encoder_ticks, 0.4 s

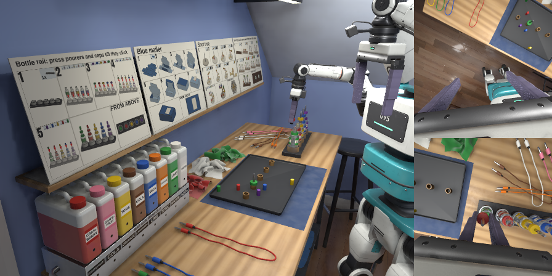R joints 63 118 -53 114 104 -92 31, 257 -545 1081, 8 -4 -100, -50 -87 0, 30. L joints 148 35 -98 88 -41 115 -118, 330 173 1337, 0 0 -100, 0 -100 0, 128. Torso joints 406. Base. Camera 886 967 1548, -11 -93 -34, -99 12 0
2761,3390,1447,3348,3233,1005,2404,30,3730,2441,937,3051,1584,3359,705,128,406,0,0,2048

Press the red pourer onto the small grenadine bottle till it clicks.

2784,3493,1380,3265,3242,1013,2368,21,3730,2441,937,3050,1583,3359,705,128,406,0,0,2048
